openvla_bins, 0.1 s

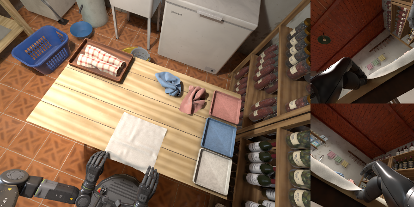R -31 346 765, 30 -70 65, 20 -62 -76, 46, tips 15 17 124, 21 77 125, 4 77 125, -12 78 122, -28 80 110. L -259 269 783, 29 -70 65, -21 62 75, 0, tips 13 -38 126, 20 -50 125, 4 -47 126, -12 -47 122, -28 -49 109. Base. Camera 858, 9 -38 -92

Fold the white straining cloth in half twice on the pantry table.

128 129 128 128 128 128 99 128 130 128 128 126 128 128 126 128 128 126 128 128 127 128 128 128 128 128 128 128 0 128 128 128 128 128 128 128 128 128 128 128 128 128 128 128 128 128 128
